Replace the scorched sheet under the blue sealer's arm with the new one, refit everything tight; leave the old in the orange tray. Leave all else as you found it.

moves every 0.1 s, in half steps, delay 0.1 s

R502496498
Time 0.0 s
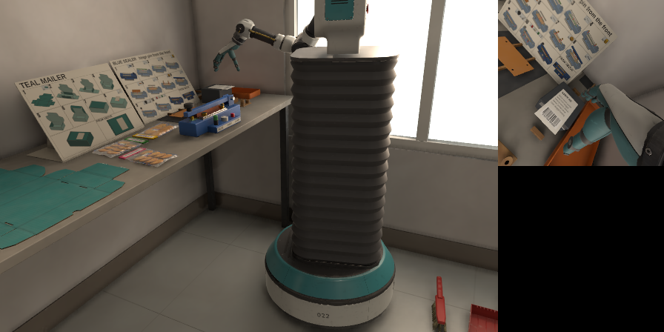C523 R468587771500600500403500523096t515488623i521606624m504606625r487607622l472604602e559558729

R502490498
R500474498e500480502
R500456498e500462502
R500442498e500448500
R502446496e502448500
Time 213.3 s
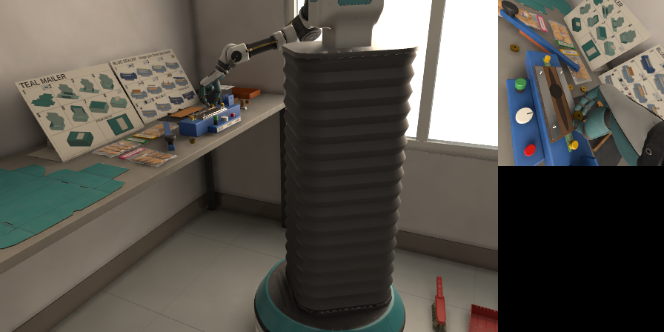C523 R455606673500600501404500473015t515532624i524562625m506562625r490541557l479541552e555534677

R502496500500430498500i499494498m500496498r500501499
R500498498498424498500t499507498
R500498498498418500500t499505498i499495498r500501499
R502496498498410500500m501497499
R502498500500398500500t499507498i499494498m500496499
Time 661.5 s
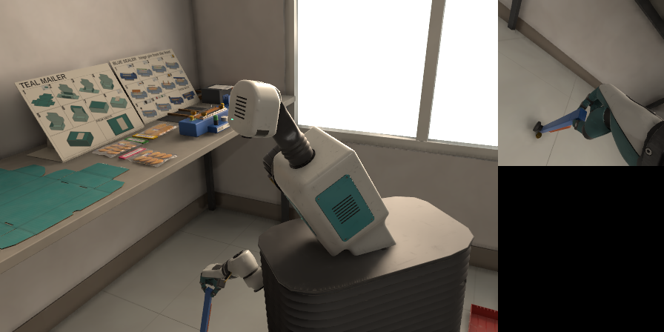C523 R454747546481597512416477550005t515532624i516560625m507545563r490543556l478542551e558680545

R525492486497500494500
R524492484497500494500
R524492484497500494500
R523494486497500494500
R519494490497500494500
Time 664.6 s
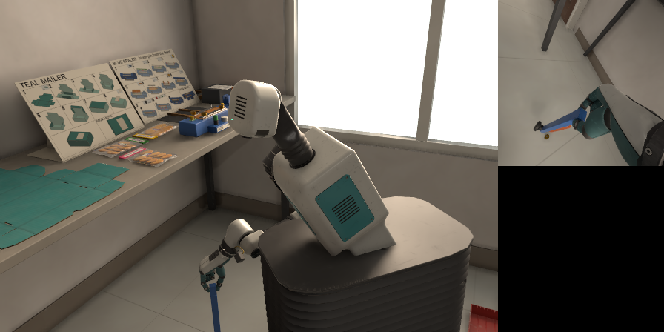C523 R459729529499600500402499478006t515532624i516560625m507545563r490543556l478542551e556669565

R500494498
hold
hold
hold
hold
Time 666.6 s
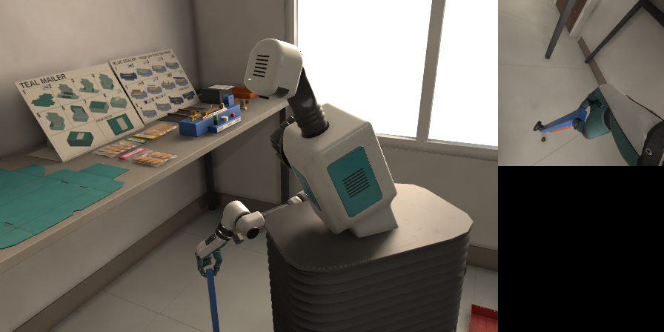C523 R458711528499600500403499475005t515532624i516560625m507545563r490543556l478542551e557656562

R500452498e503460486
R502450498e503460488
R502450500e503458492
R502450500e503458492
R502452498e503458490
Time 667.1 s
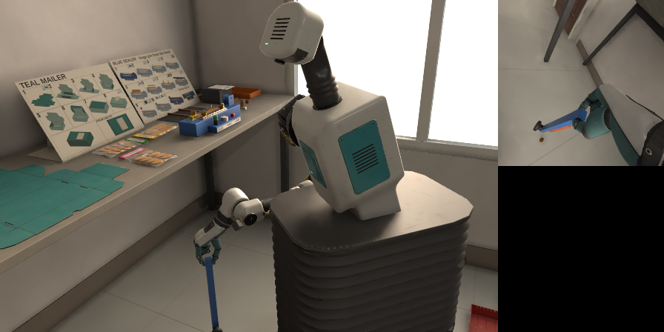C523 R458699528499600500403499475005t515532624i516560625m507545563r490543556l478542551e558646559

R502452498e503458492
R500452498e503458492
R500450500e501456494
R502452498e503456494
R502452498e502458496
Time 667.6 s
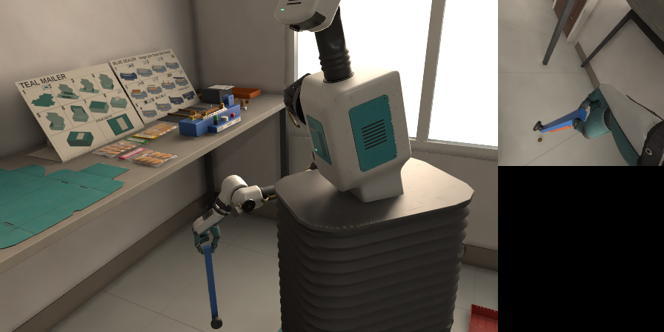C523 R458688528499600500403498475005t515532624i516560625m507545563r490543556l478542551e559636556

R502454498e502458496
R500454500e500458496
R502454500e502456496
R502450498e502456498
R502450498e500456498
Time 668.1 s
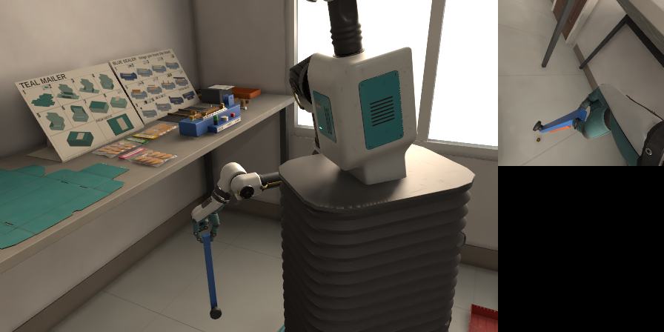C523 R458677528499600500403499475005t515532624i516560625m507545563r490543556l478542551e560626554

R502452498e500456498
R502454500e500456498
R502454500e500456498
R500452498e500456500
R500452498e500456498
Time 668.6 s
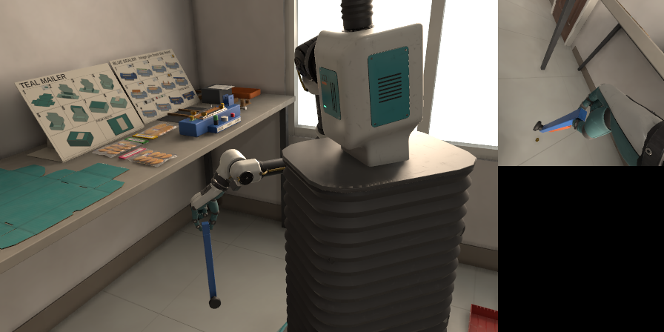C523 R458667529499600500403499475005t515532624i516560625m507545563r490543556l478542551e560615553

R502450498e500456500
R502452498e500456500
R502452498e500456500
R500454500e498456502
R500452500e498456502
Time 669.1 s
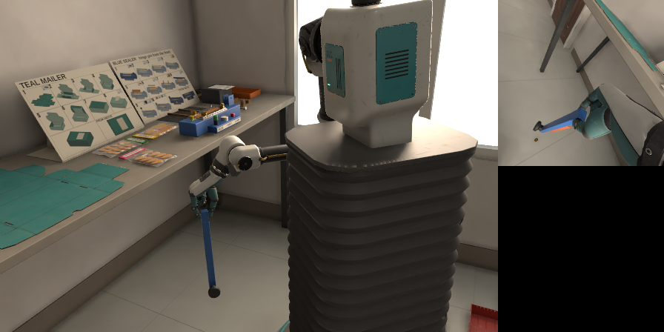C523 R458655528499600500403499475005t515532624i516560625m507545563r490543556l478542551e560604552

R502454498500500498500e498456502
R502454498e500456500
R502454498e500454500
R500450498t505532485e500454500
R500452498e500454500
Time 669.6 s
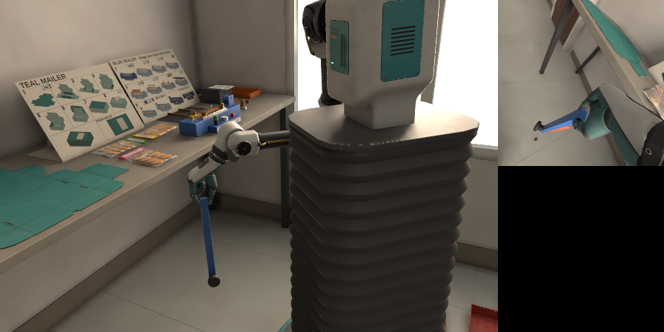C523 R458645529500600500403499475005t515532624i516560625m507545563r490543556l478542551e560593551

R500452498e500454502
R502452498e500454502
R502454498e500454502
R502458500e500454500
R500464500e500454498
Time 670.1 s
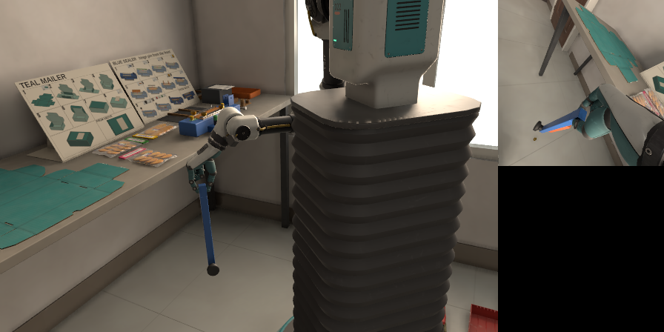C523 R459634529500600500403499475005t516532624i516560625m507545563r490543556l478542551e561582550

R500470498e500462498
R500478498e498474500
R500486498e500488502
hold
hold
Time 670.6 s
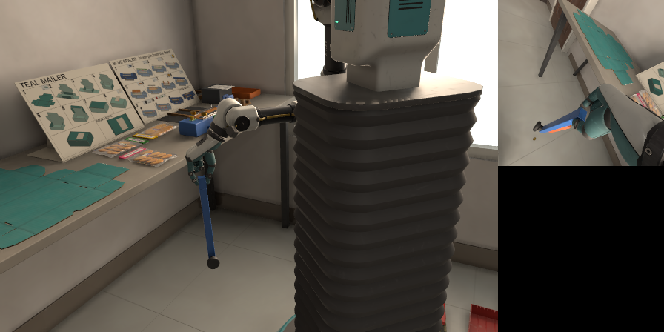C523 R459629529500600500403500475005t516532624i516560625m507545563r490543556l478542551e561577549

R500494498
R500488498
R500474498e497480506
R500456498e498462504
R500442498e498448504
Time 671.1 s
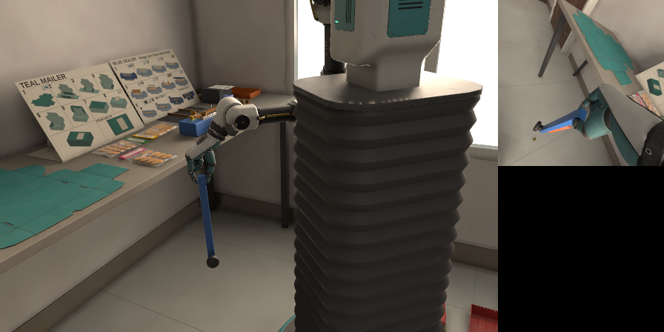C523 R459626529500600500403500475005t516532624i516560625m507545563r490543556l478542551e561574550

R500444498e498450504
R500452498e498454504
R500464498e498458502
R500480498e498472500
hold
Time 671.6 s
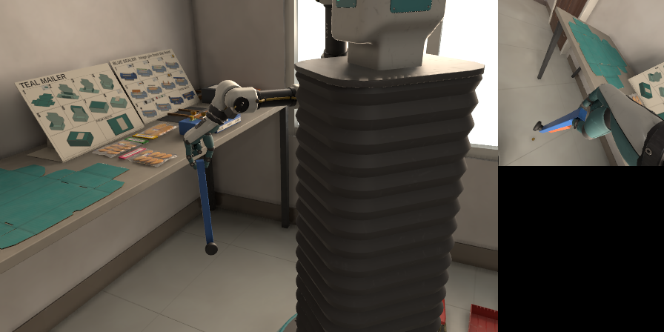C523 R459615529500600500403499475005t516532624i516560625m507545563r490543556l478542551e561563549

hold
hold
hold
hold
R493476491
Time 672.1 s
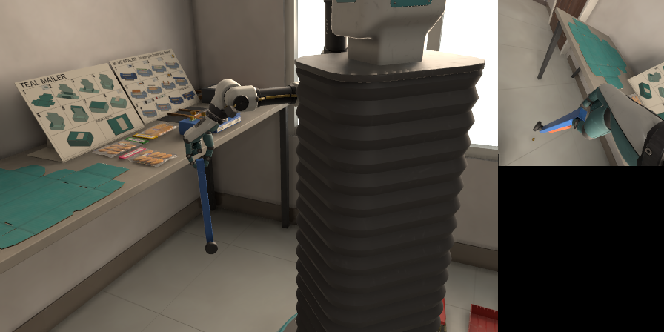C523 R459615529500600500403499475005t516532624i516560625m507545563r490543556l478542551e561563549

R484456482
R473434471500498500500
R467424465
R463416462t503532485i506470485
R463416462
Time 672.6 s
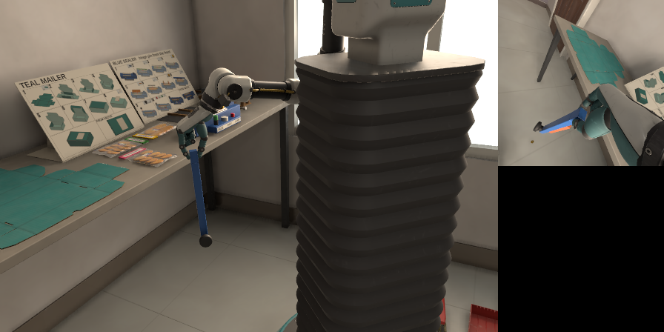C523 R453603523500600500403499475005t516532624i516560625m507545563r490543556l478542551e553565544

R463416462500498500500
R465416463
R465416465502498498500
R463414464
R463414464500498500500
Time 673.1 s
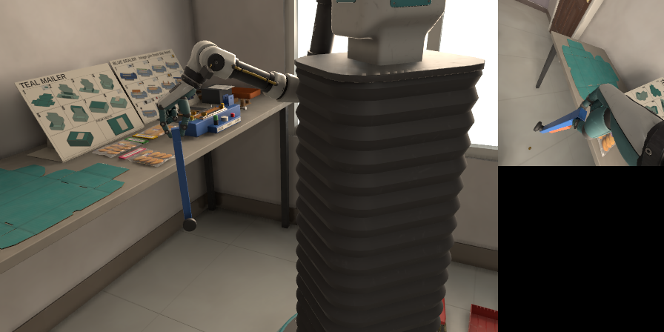C523 R444583515500600500404500473005t516532624i516560625m507545563r490543556l478542551e537565532

R465416465
R465416465500498500500
R465414465
R467414465
R467414465
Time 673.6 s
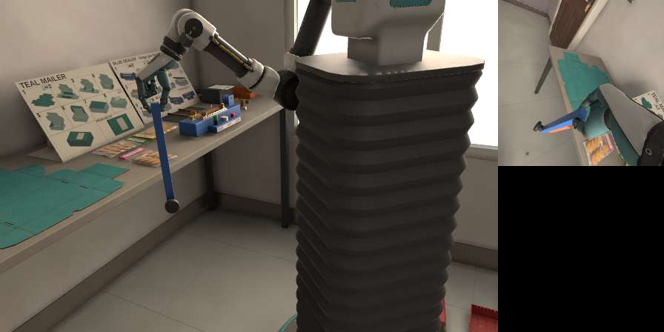C523 R435563506500600500404500472005t516532624i516560625m507545563r490543556l478542551e520560518

R467416465500498500500
R469418465
R473424467
R476434472
R484450480
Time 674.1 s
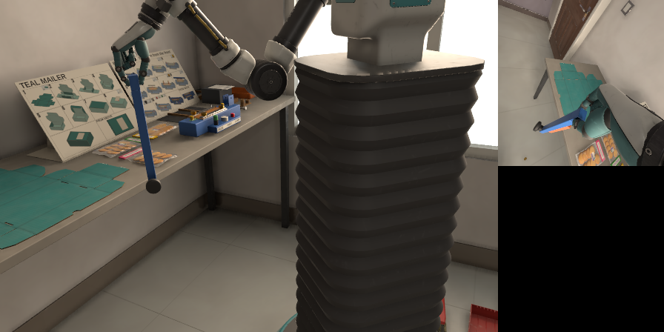C523 R426544498500600500404500471005t516532624i516560625m507545563r490543556l478542551e505549507

R491466487
R497480494
hold
hold
hold
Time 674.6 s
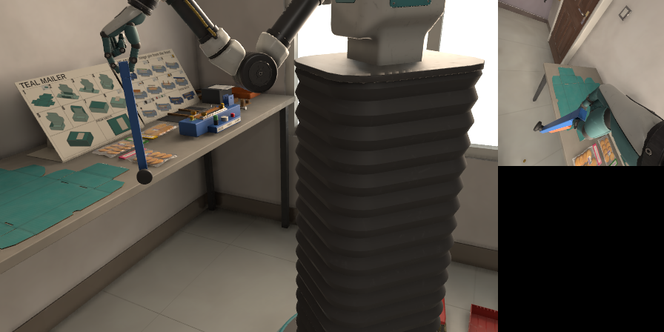C523 R424539496500600500404500471005t516532624i516560625m507545563r490543556l478542551e502546505

hold
hold
R506496497
hold
hold
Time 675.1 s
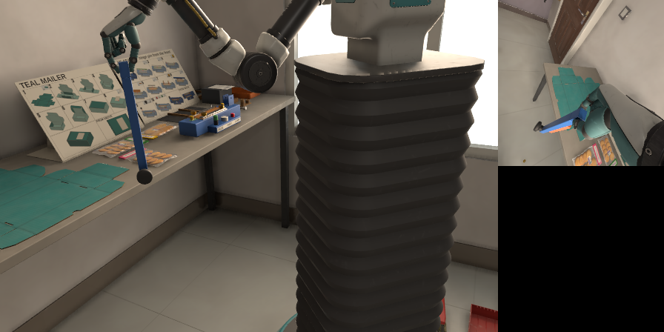C523 R424539496500600500404500471005t516532624i516560625m507545563r490543556l478542551e502546505

hold
hold
B499497500
B498492499
B496487499
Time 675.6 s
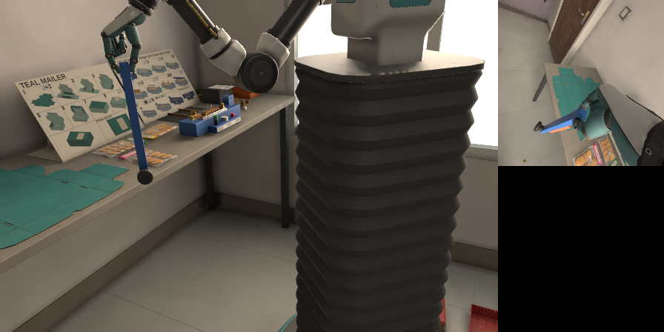C523 R424539496500600500404500471005t516532624i516560625m507545563r490543556l478542551e502546507

B495481499
R504496504500498500500 B494476499
R502496504 B492471498
B491467497
B490463497
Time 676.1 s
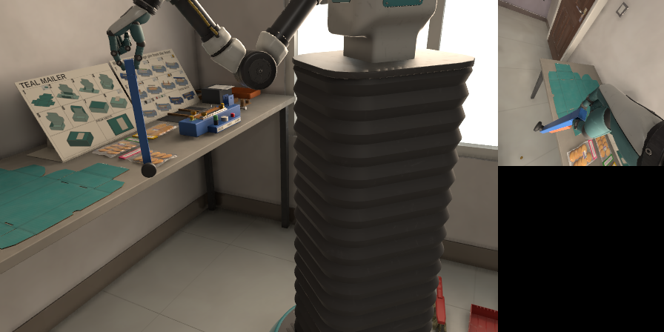C523 R424539511500600500404500471005t516532624i516560625m507545563r490543556l478542551e502546522

B489461497
B488458497
B488455497
B488453497
B487452497
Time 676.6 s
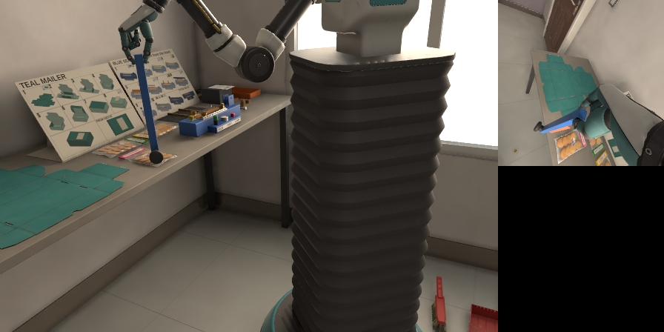C523 R424539537500600500404500472005t516532624i516560625m507545563r490543556l478542551e502546548

B487453497
B487453497
B488454496
B488456497
B489458497
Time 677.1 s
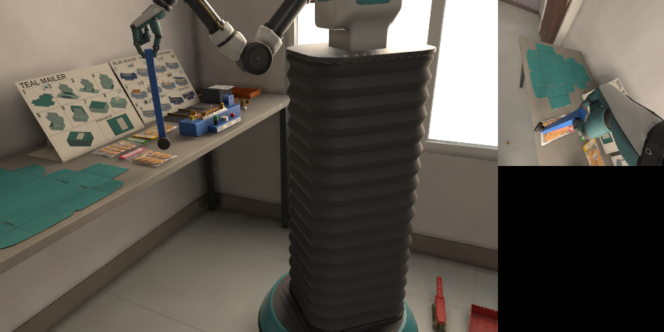C523 R424539563500600500404500473005t516532624i516560625m507545563r490543556l478542551e502546569

Rt502532485 B490462497
B491466497
B491470498
B493474499
B494478499
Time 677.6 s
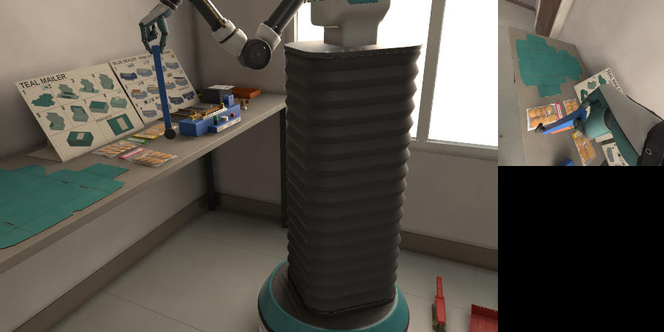C523 R424539587500600500403500474005t514533624i516560625m507545563r490543556l478542551e502546593

B496484499
B497490499
B499495499
hold
hold
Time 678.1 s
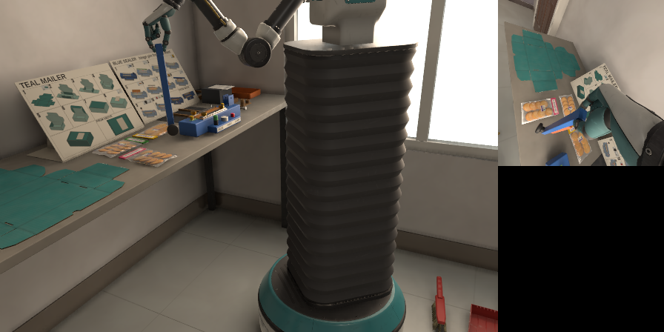C523 R425539594500600500403500475005t514533624i516560625m507545563r490543556l478542551e502546599

hold
hold
hold
Rt505532485
hold
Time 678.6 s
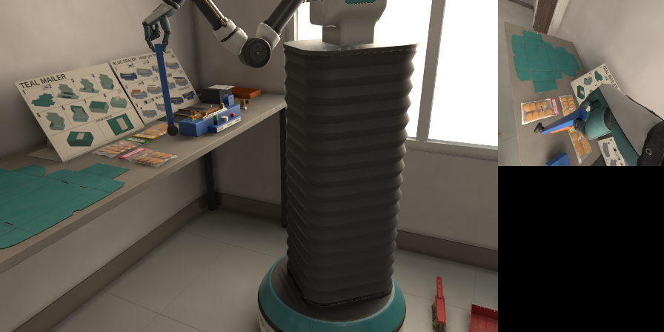C523 R425539594500600500403500475005t514533624i516560625m507545563r490543556l478542551e502546600

hold
hold
hold
hold
hold
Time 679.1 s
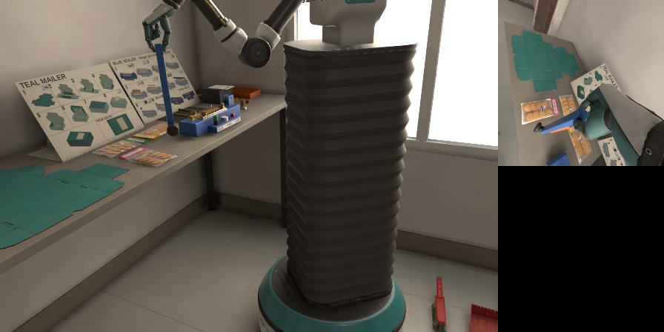C523 R425539594500600500403500475005t514533624i516560625m507545563r490543556l478542551e502546599

hold
hold
R497502510494500499500
R492510525486500497500
R489516537480500494500
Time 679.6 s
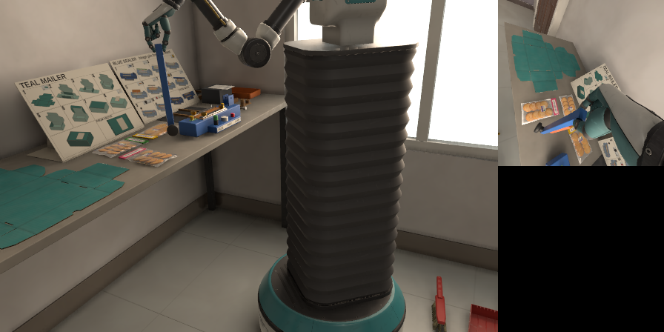C523 R424540595501600498403500475005t514533624i516560625m507545563r490543556l478542551e502547605

R486516539480500494500
R486518539480500496500
R487516537478500496500
R487518535478500494500
R487516535478500494500
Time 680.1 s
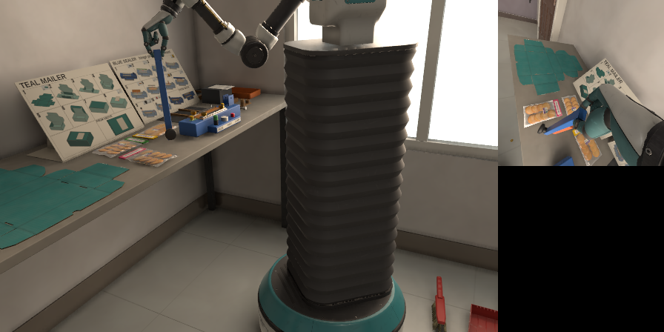C523 R420545604505598481403500475005t514533624i516560625m507545563r490543556l478542551e502548629

R487518537478500496500t506532485i506471486
R489516537480502496500
R491512529484502497500
R494508520488500497500
R497500508494500499500
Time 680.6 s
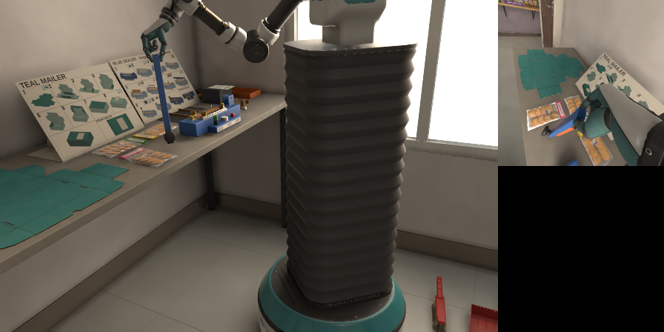C523 R417550612509593465403501475005t515533624i516561625m507545563r490543556l478542551e505545645

hold
R502494498
hold
R502496500498500500500
hold
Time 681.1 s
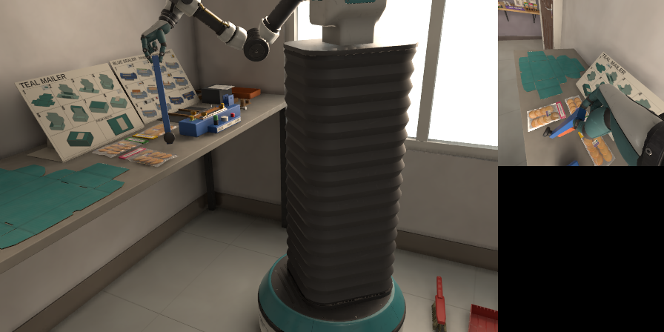C523 R416550613509593464403500475005t515533624i516561625m507545563r490543556l478542551e505545646

hold
hold
hold
hold
hold
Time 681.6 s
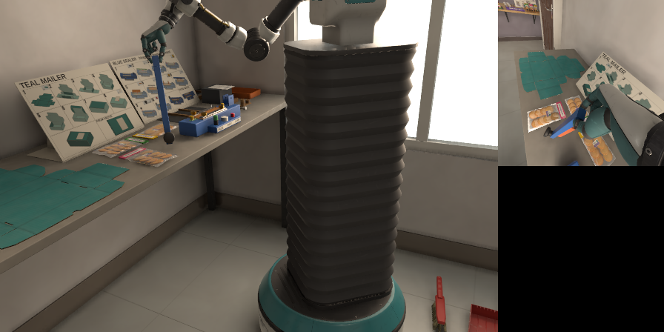C523 R416550613510593463403500475005t515533624i516561625m507545563r490543556l478542551e505545646

R510498481
R513500463
R517502451
R516500453
R514504461
